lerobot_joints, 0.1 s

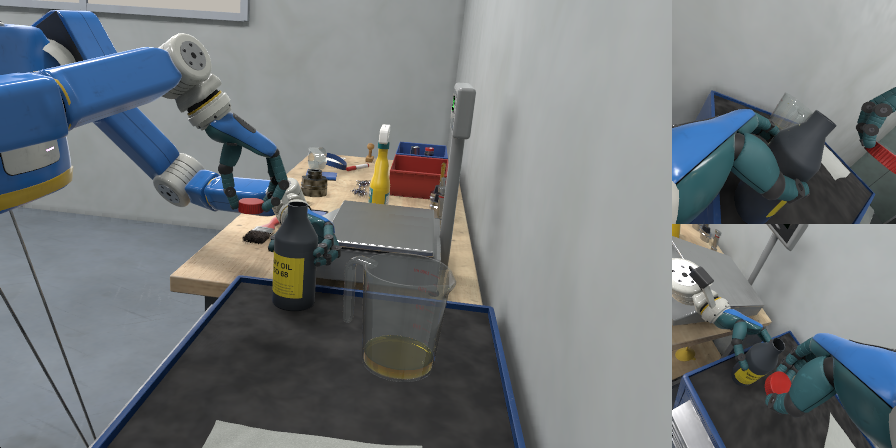R joints 67 60 -53 119 -119 77 -126, 558 -106 188, 0 0 -100, 95 30 0, 32, tips 15 23 124, 21 70 125, 4 70 125. L joints 33 22 -29 80 99 -37 19, 623 -52 95, -21 -96 -20, -98 21 0, 65, tips 15 -7 124, 21 -86 125, 4 -87 125. Torso joints 716. Camera 784 -952 433, -10 95 -30, 99 13 6
{"right_j1.pos": 66.6, "right_j2.pos": 60.2, "right_j3.pos": -52.5, "right_j4.pos": 118.6, "right_j5.pos": -119.4, "right_j6.pos": 77.5, "right_j7.pos": -126.0, "right_grip.pos": 33, "right_thumb_x.pos": 14.9, "right_thumb_y.pos": 23.2, "right_thumb_z.pos": 124.4, "right_index_x.pos": 21.2, "right_index_y.pos": 69.7, "right_index_z.pos": 125.2, "right_middle_x.pos": 3.7, "right_middle_y.pos": 69.9, "right_middle_z.pos": 125.0, "left_j1.pos": 32.9, "left_j2.pos": 22.4, "left_j3.pos": -28.6, "left_j4.pos": 79.7, "left_j5.pos": 98.7, "left_j6.pos": -37.2, "left_j7.pos": 19.1, "left_grip.pos": 67, "left_thumb_x.pos": 15.3, "left_thumb_y.pos": -7.2, "left_thumb_z.pos": 124.5, "left_index_x.pos": 20.8, "left_index_y.pos": -86.1, "left_index_z.pos": 125.4, "left_middle_x.pos": 4.2, "left_middle_y.pos": -87.5, "left_middle_z.pos": 125.4, "t1.pos": 716.3}

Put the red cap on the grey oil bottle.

{"right_j1.pos": 69.8, "right_j2.pos": 56.7, "right_j3.pos": -52.4, "right_j4.pos": 110.2, "right_j5.pos": -113.4, "right_j6.pos": 73.3, "right_j7.pos": -139.5, "right_grip.pos": 17, "right_thumb_x.pos": 17.1, "right_thumb_y.pos": 45.1, "right_thumb_z.pos": 118.9, "right_index_x.pos": 20.3, "right_index_y.pos": 54.6, "right_index_z.pos": 121.2, "right_middle_x.pos": 4.2, "right_middle_y.pos": 63.6, "right_middle_z.pos": 123.1, "left_j1.pos": 33.0, "left_j2.pos": 22.3, "left_j3.pos": -28.6, "left_j4.pos": 79.5, "left_j5.pos": 98.8, "left_j6.pos": -37.3, "left_j7.pos": 19.0, "left_grip.pos": 52, "left_thumb_x.pos": 17.2, "left_thumb_y.pos": -41.3, "left_thumb_z.pos": 119.3, "left_index_x.pos": 20.1, "left_index_y.pos": -63.9, "left_index_z.pos": 123.3, "left_middle_x.pos": 4.3, "left_middle_y.pos": -75.4, "left_middle_z.pos": 124.0, "t1.pos": 716.3}
